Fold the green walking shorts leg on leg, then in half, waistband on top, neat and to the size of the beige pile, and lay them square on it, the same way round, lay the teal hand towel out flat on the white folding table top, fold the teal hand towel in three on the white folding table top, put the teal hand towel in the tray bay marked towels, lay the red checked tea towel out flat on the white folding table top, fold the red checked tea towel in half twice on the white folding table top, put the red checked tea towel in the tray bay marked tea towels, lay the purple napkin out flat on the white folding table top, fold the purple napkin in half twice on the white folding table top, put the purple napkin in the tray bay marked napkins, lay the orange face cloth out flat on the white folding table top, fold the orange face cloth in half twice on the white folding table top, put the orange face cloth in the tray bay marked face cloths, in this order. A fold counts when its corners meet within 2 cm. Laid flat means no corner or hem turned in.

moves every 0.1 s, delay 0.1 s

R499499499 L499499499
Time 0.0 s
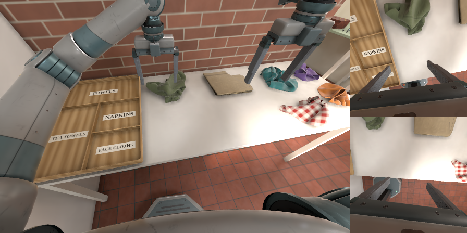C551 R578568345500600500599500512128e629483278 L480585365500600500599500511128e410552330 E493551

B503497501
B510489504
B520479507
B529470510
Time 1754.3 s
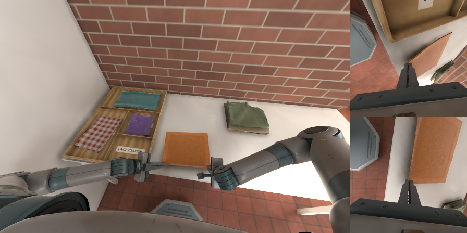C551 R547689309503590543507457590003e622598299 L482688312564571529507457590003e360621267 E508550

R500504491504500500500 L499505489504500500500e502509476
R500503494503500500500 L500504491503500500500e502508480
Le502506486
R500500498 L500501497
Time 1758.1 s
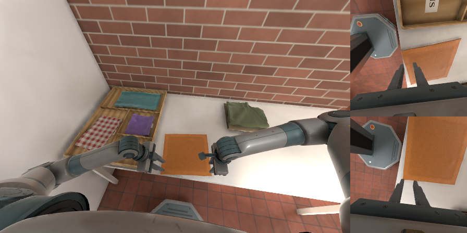C551 R546675305501600507507493600032e626582303 L482674307541591504507493599032e374630280 E508550

R500500510e499492504 L500498510504515503500
R500500514498500500500e498491505 L501497512506519504500
R500500516498500500500e497491506 L501497514507521504500
R499499518498500500500 L501497515507523504500
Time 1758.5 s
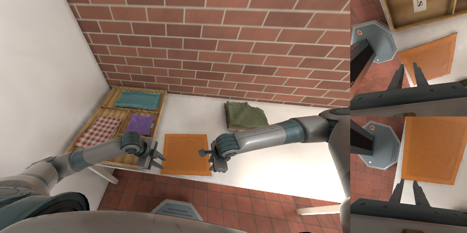C551 R546675309501600505506495600032e625579304 L482674310538592501526488596032e376627286 E508550

R500499517498500500500 L501497515507523504500
R500498516 L501497515506523504500
R501498515498499500500 L501498515507523504500
R501498515 L500499515507523504500
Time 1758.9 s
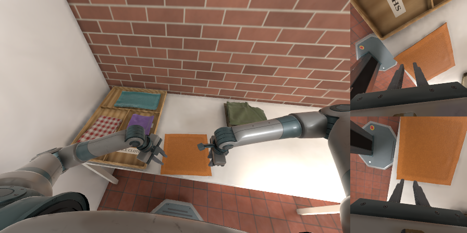C551 R546675314501600503506497600032e624578306 L482673315535594499546484587032e378625292 E508550

R501498516498499501500 L500499516507524504500e508487525
R501498516498500501500 L500500516507524505500e509487525
R502499516498500500500 L500499517507523505500
R502499516498500500500 L500499517507523504504
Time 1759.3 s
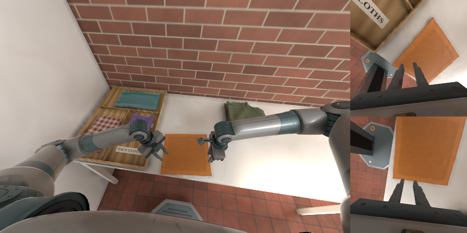C551 R546674319500600501506499600032e624576306 L482673320530595498568480571032e380621299 E508550

R501499516 L500499516507523504500
R500499516498500500500 L500499516507523504497
R499499516 L500500516506524504500
R500499516499499500500 L501500516505524504500
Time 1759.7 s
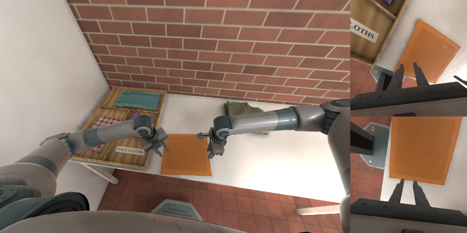C551 R546675324500600498506501600032e623574308 L482673325525597498584479550033e383618305 E508550

R500499515 L501500517505524503500
R500500515 L501500516504524503500
R500500515 L502500517505524502500
R500501515 L502500516504524503500
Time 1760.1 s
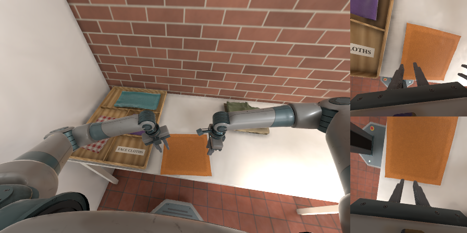C551 R546675329500600498505502600032e621574309 L482674331521598497595480525033e386615311 E508550

R500501514500500500500 L502500515504524503500
R501501514 L502500515504524503500
R501501514e494497505 L502500515504524503500
R501501515 L501500516505524502500
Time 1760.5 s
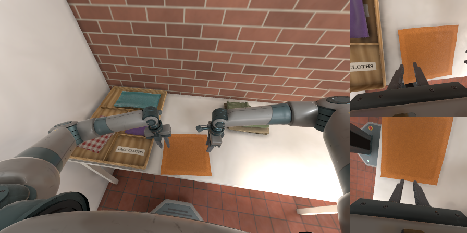C551 R546675334500600497505503600032e620573310 L483674336517598496598483496033e390611317 E508550

R501501514500499500500 L501501516505524502500
R501501514 L500501516505524502500
R501501515 L501501516505524503500
R500501515 L501501516505524503500e511488515
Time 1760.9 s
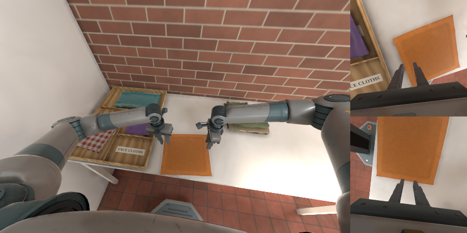C551 R547676339500600497504503600032e618573311 L483675342514599497594486469033e392608320 E508550

R500502515 L502501516504524503500
R500502514500500500500 L501501516504524503500
R500503515 L501501515504524503500
R500503515499500500500 L500501515503524502500
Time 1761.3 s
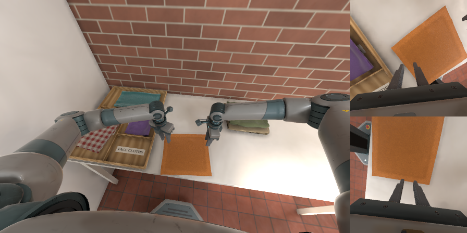C551 R547677343500600497504503600032e617573312 L484675346510599498585490448033e395605324 E508550

R500504516 L501502515502524502500
R500504516 L501503516501524501500
R500504517 L501504515501525501500
R501504517 L501504516501525501500
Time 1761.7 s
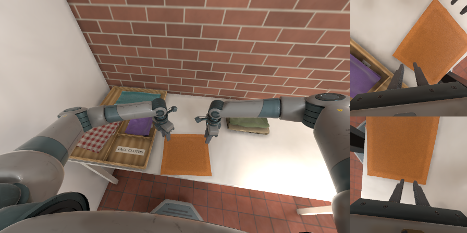C551 R547678349500600496504504600032e614574314 L484677352508600497566493425033e398602327 E508550

R501504517500499500500 L501505515501525502500
R501505517 L502507515500524502500
R501506516 L502508515500524502500
R501507516e488504506 L501509517500524501500
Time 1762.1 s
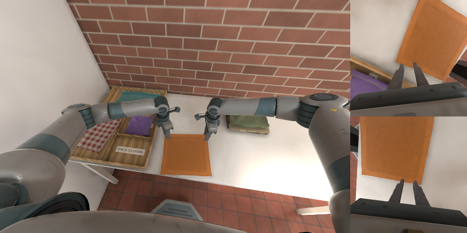C551 R547680354500600495503505600032e612575315 L484678356505600496547494412033e401601329 E508550

R500508516 L500510517500524501500
R500508517500500500500 L501511516500525501500
R499508517 L500510516501525501500
R499507517 L500510515501524502500
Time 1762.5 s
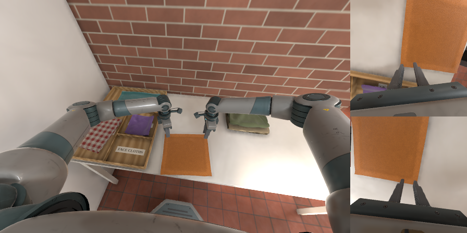C551 R547682360500600495503505600032e608577316 L485682361503600494522494403033e405599332 E508550

R499506514 L499509513501521501500
R499505511500500500500 L499508510500516501500
R500503507 L498505506500510501500
hold
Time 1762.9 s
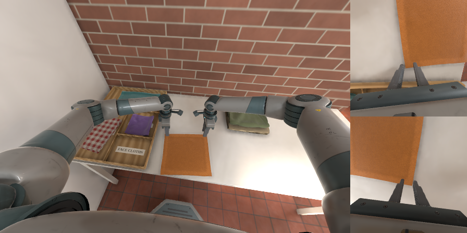C551 R547685364500600494503506600032e604579318 L484685366500600494499494400033e409599333 E508550

L500500500
L500499499501501500500
Le502497502
L500499499
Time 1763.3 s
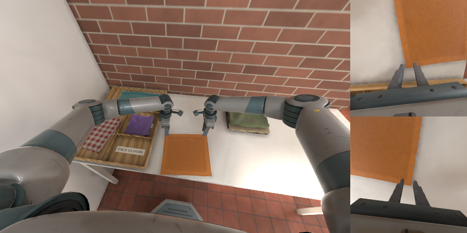C551 R547685365500600495503505600032e604579318 L484686366500600495497495400033e410599334 E508550

hold
hold
R502507499 L500507498
R504516499 L500516497
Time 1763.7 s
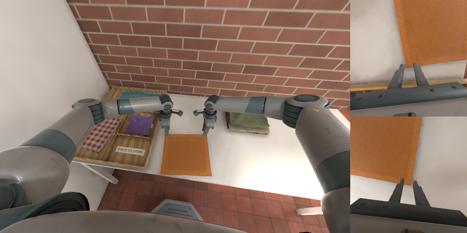C551 R547686365500600495503505600032e604579318 L484686366500600495497495400033e410598334 E508550

R505525499 L500524497
R504528499 L500527498
R501524499 L500523498
R500517499 L499517499
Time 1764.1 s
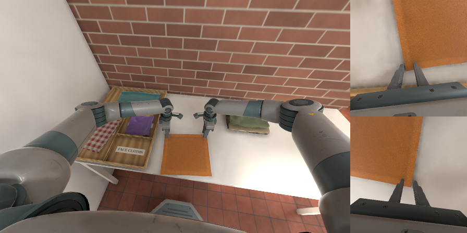C551 R548694365500600494503506600032e602585317 L484694366499600495497495400033e411602332 E508550

R499510498 L499509499
hold
R500504499
Re497501502
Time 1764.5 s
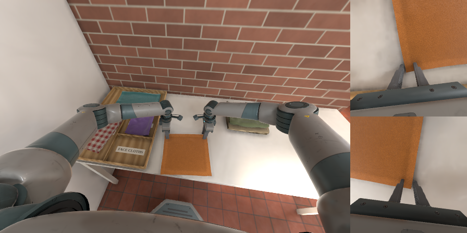C551 R548695366500600495503505600032e601586318 L484695367500600495497495400033e412603333 E508550

hold
L499504499500500500500
hold
hold
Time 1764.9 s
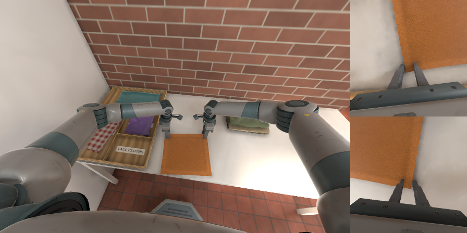C551 R548695366500600494503506600032e601585318 L484695367500600494497494400034e412603333 E508550

R500504498501500500496 L499504499501500500495
hold
R500504498501500500495 L499503499501500500494
R500504497 L499503498
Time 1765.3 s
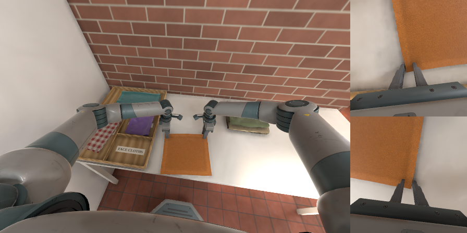C551 R548695366500600494503506600025e601585318 L484695367500600495497495400024e412603333 E508550

R500504497500500500494 L499504498500500501495
L499503497
R500504496500500500493 L499503496500500501492
hold
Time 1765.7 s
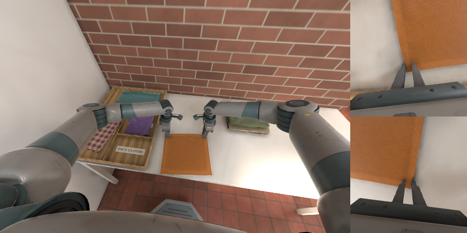C551 R548695365500600494503506600016e601585318 L484695366500600494497494400015e412603333 E508550

R500504495500500500493 L499504496500500500495
R500504495 L499503495
R500504494500500500496 L499503496500500500496
R500503494 L499502496
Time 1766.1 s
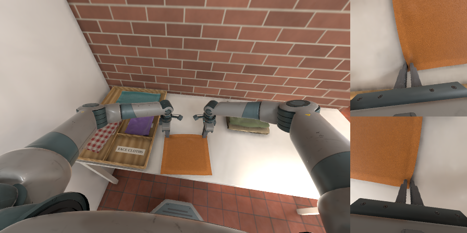C551 R548694365500600495503505600009e602584318 L484694366500600495497495400007e411603333 E508550

R501503495 L499502496
R501502495 L499501496500500500495
R501502494 L499500496
hold
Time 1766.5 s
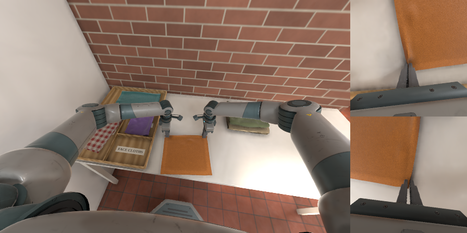C551 R548694364500600495503505600008e603584317 L484694365500600495497495400003e411603332 E508550

hold
hold
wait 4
R501500497 L500499498
R501498498501500500500 L500497498501500500500
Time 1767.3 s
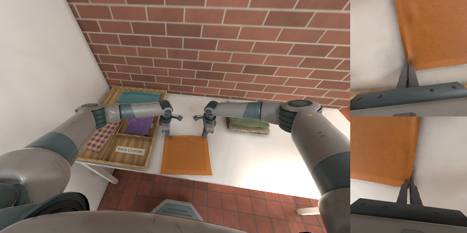C551 R548694363500600495502505600008e603584317 L484694364500600495497495400003e411603332 E508550

R501494498 L500492498502500500500
R501491497502500500500 L500488498503500500500
R500487495503500500500 L500484497503500500500
R500483494503500499495 L499482495503500500500
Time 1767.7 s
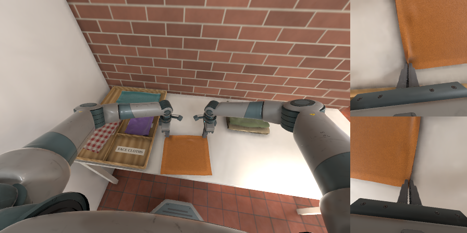C551 R548692363500600496502504600005e604583317 L484692364500600497497497400003e409602332 E508550

R500483493503500500500 L499483494
R500484494502500500500 L499485494502500500500
R500490495 L499490495
L500494497
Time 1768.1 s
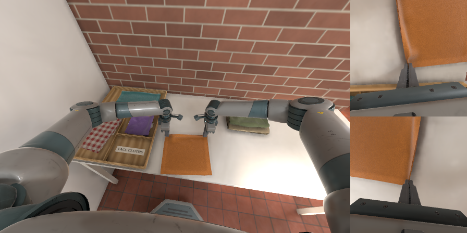C551 R548688361500600500502500600003e607580316 L484687363500600499497499400003e407600332 E508550

hold
hold
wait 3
R500492496502500500500 L499492495502500500500e499494502
R500485492503500500500 L499485491503500500500
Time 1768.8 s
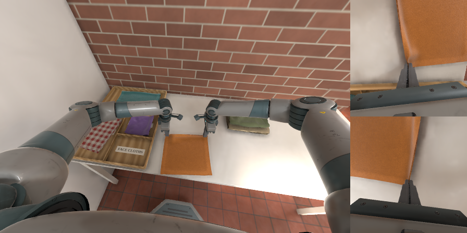C551 R548687361500600499502501600003e608579316 L484686362500600500497500400003e406600332 E508550

R500477486504500499500 L498477485504500500500
R499472479505500499500 L498473479505500500500
R499470474505500499500e518481494 L498471475505500500500
R498471470506500500500e519482492 L498471472506500500500
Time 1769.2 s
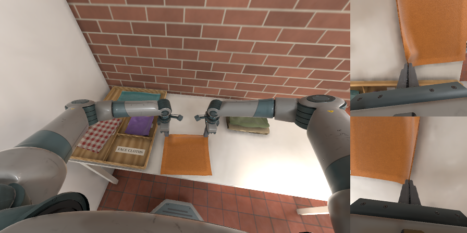C551 R547681357500600504502496600003e613575314 L483680358500600504497504400003e402596332 E508550

R499472469506500500500 L497473469506500500500
R499475467507500500500 L497475468507500500500
R499479465508500500500 L497479465508500500500
R498484463508500500500 L498484463508500500500
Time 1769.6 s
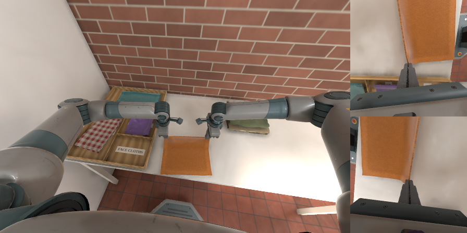C551 R547673349500599510502490599003e618571312 L483673350501599510497510401003e399595331 E508550

R497488460508500500500 L498489460508500500500
R496492458508500499500 L497494459508500500500
R496498459508500499500 L497500461508500500500
R496504463508500499500 L498507464508500500500
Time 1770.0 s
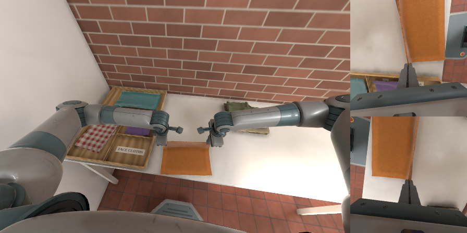C551 R546669337500598519502481598003e623571308 L482669338501598519497519402003e397597330 E508550

R496511467508500500500e501522493 L498514468508500500500
R497517470508501500500e499526493 L498519470508500500500
R497520472508500500500 L499520472508500500500
R498521474507500500500 L499520473507500500500
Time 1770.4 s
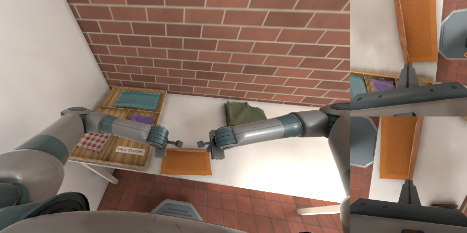C551 R545672326501596529503471596003e624580305 L482673327501596529497529404003e399606326 E508550

R497521476506500500500 L500519474506500500500
R497520477506500500500 L499519477506500500500
R498518481505500500500 L499517481505500500500
R498514485504500500500 L498514486504500500500e503511493
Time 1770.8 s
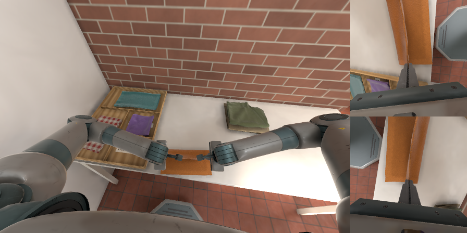C551 R545678319501594534502466594003e623587303 L481679320501594534497534406003e400612323 E508550

R499509490 L499509491
hold
hold
hold
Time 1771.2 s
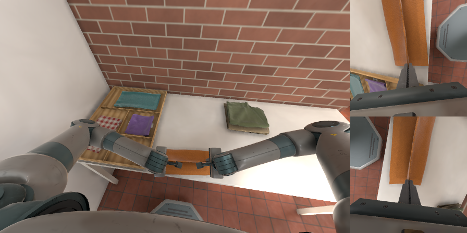C551 R544682315501593537503463593003e623592301 L481683317501593537497537407003e401615321 E508550

hold
hold
hold
R500500500
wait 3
R500501496502500500500 L499500495502500500500
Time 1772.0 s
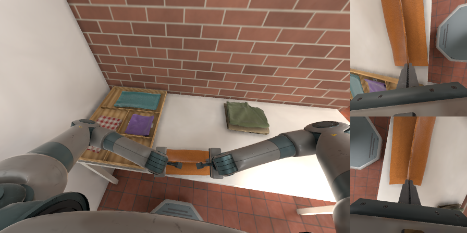C551 R544683315501593537502463593003e623592301 L481683317501593537497537407003e401615321 E508550

R500503493 L499502490
R500505488503500500500 L498505484504500500500
R500506485504500500500 L497507481504500500500
R501508483505500500500 L497508480505500500500
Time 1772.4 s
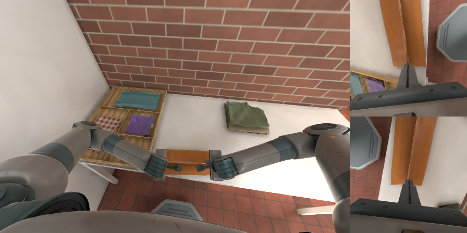C551 R544684313501592539502461592003e623594300 L481684314501592539497539408003e402617320 E508550

R500510483505500500500e497517492 L497510481505500500500
R500511483504500499500 L498510483504500500500
R499511484504500499500 L498511484503500500500
R499509486 L498509487503500500500
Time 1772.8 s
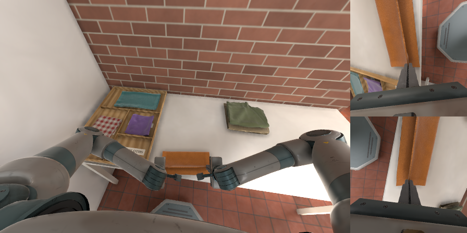C551 R544687308501590543502457590003e622599297 L480687309501590543497543410003e403622316 E508550

R499507490 L498507490
R499504493502500500500 L499504494
hold
hold
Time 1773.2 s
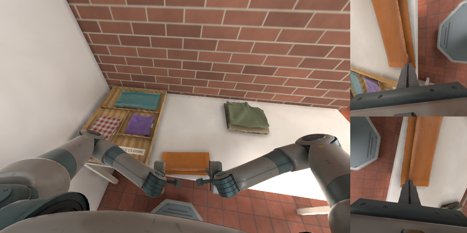C551 R544689306501589545502455589003e621604295 L480689306501589545497545411003e404625313 E508550

R500500499
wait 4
L499500499
hold
hold
R501501497 L499501499
R501502495 L500502499
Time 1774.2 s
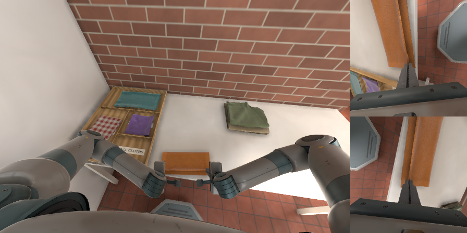C551 R544689305501589545502455589003e621604295 L480689306501589545497545411003e404625313 E508550

R502504494 L501503499
R502505494 L502503498
R502504495
hold
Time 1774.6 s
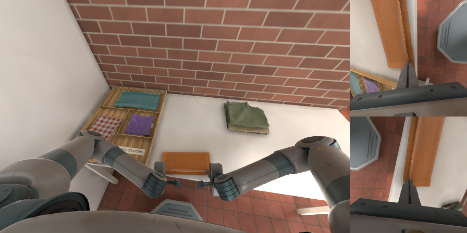C551 R545691304501589545502455589003e622605294 L480691306501589545497545411003e404625313 E508550

L500501499
hold
hold
hold
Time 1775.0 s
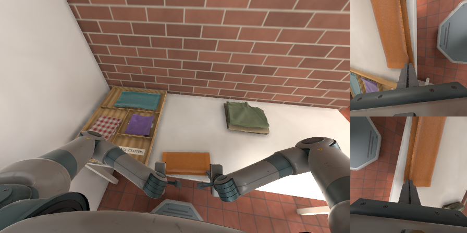C551 R545691303501589545502455589003e622606293 L481691306501589545497545411003e404626313 E508550

R500498495500501500515 L499497495500500500515
R500496492499501500526 L499495491499500500525
R499494490494500500500 L500494488494500500500
R499492490488500500500 L500493488488500500500
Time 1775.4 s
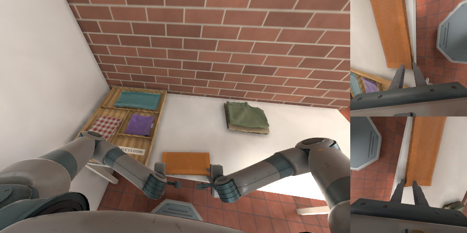C551 R545691302501589545503455589029e622606293 L480690304501590544497544410028e404626312 E508550

R499488491483500500500e503472517 L500489491484500500500e493483513
R499484493480500500500 L499485494481500501500e491478517
R499478496479500501500 L499479497479500501500
R499474498479500501500 L500474499479500501500
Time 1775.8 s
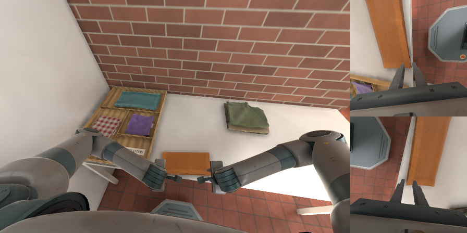C551 R545688300501596529502471596029e623600297 L480687302501596529497529404028e403623315 E508550

R500473500481500501500 L501473501481500500500
R500475500485500501500 L502475502485500500500
R499482500490500501500 L501483502
L501490501495500500500
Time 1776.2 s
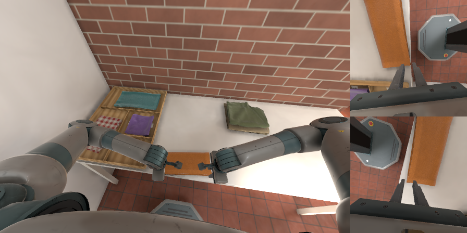C551 R545680300500599510503490599029e624588302 L481680302500600510497510401028e400615320 E508550

L500496499
hold
hold
hold
R508497500 L506498500500496500504
